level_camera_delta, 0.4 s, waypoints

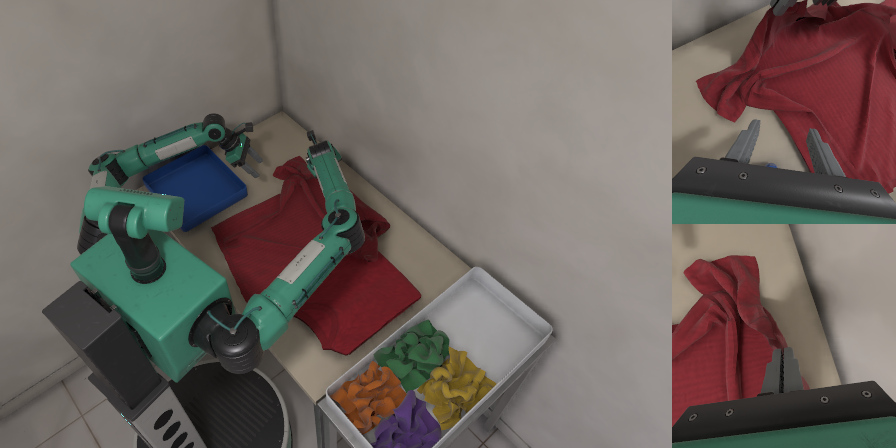R -35 1413 1344, 6 86 51, 80 -35 49, 2. L -274 1382 1325, 57 82 -5, -9 0 -100, 60. Base. Camera 1543, 0 79 61, 100 0 0

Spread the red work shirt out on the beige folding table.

R497497490498495498499 L497500501500500501500 B500500500
